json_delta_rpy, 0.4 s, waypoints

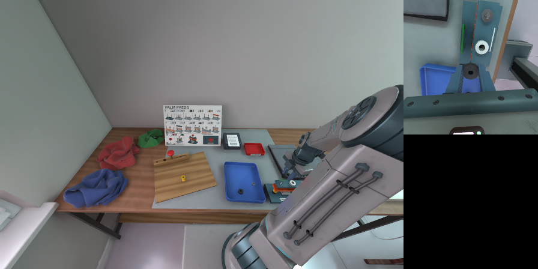R 363 -269 967, 0 0 -100, -98 -19 0, 26. Base. Head 0 42. Camera 7 150 1553, 74 0 -67, 0 -100 0

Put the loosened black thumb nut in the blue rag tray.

{"arm": {"position": {"x": 34.2, "y": 153.3, "z": -10.7}, "rotation": {"roll": 0.3, "pitch": 0.0, "yaw": -10.8}, "grip": 0.00}}
